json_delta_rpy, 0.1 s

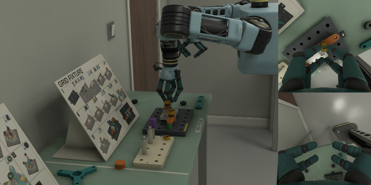R 348 -348 150, 0 1 -100, -97 25 0, 30, tips 19 -23 109, 19 23 109, -19 23 109, -19 -22 109. L 378 91 89, 2 0 -100, -56 -83 -1, 10, tips 20 11 131, 19 -15 130, -19 -7 130, -19 7 130. Base. Camera 89 1582 596, 26 -92 -30, -97 -25 -5

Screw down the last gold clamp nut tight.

{"left": {"position": {"x": 4.4, "y": 2.1, "z": -0.3}, "rotation": {"roll": 0.0, "pitch": 0.1, "yaw": -11.8}, "grip": 0.00, "thumb": {"thumb_x": 0.0, "thumb_y": -2.0, "thumb_z": -1.6}, "index": {"index_x": 0.0, "index_y": 2.9, "index_z": -2.3}, "middle": {"middle_x": 0.0, "middle_y": 2.0, "middle_z": -2.1}, "ring": {"ring_x": 0.0, "ring_y": -2.9, "ring_z": -2.1}}}
